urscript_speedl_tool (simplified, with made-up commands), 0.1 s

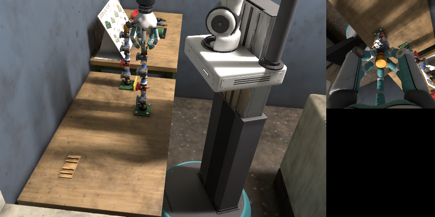R -50 575 1237, 0 100 0, 6 0 100, 39, tips 0 -28 147, 27 -8 147, 16 22 147, -16 22 146, -27 -9 146. Base. Camera 937, 3 60 80, 100 -6 0

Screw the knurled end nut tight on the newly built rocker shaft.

speedl(in_tool([0.002, -0.004, -0.001, 0.00, 0.00, -2.01]), a=5)
rq_move(190)
set_thumb([0.000, 0.000, 0.000])
set_index([0.000, 0.000, 0.000])
set_middle([0.000, 0.000, 0.000])
set_ring([0.000, 0.000, 0.000])
set_little([0.000, 0.000, 0.000])
set_base([0.000, 0.000, 0.00])
